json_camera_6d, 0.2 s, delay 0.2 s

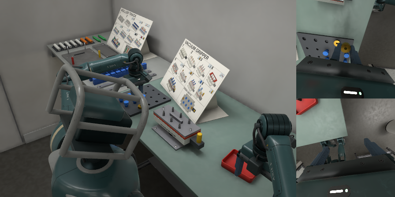R 299 242 766, 1 84 54, 57 44 -69, 110. L -53 -9 1318, 2 84 55, -87 28 -40, 27. Base. Camera 821, -1 -84 -54
{"right": {"position": [0.299, 0.242, 0.766], "rotation": [0.822, -0.313, 0.476, 0.570, 0.443, -0.692], "gripper": 0.110}, "left": {"position": [-0.053, -0.009, 1.318], "rotation": [0.484, 0.472, -0.737, -0.875, 0.276, -0.399], "gripper": 0.027}, "base": [0.000, 0.000, 0.000]}

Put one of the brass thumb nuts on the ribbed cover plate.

{"right": {"position": [0.300, 0.242, 0.766], "rotation": [0.822, -0.313, 0.476, 0.570, 0.444, -0.692], "gripper": 0.110}, "left": {"position": [0.025, -0.016, 1.264], "rotation": [0.735, 0.367, -0.570, -0.678, 0.408, -0.612], "gripper": 0.017}, "base": [0.000, 0.000, 0.000]}
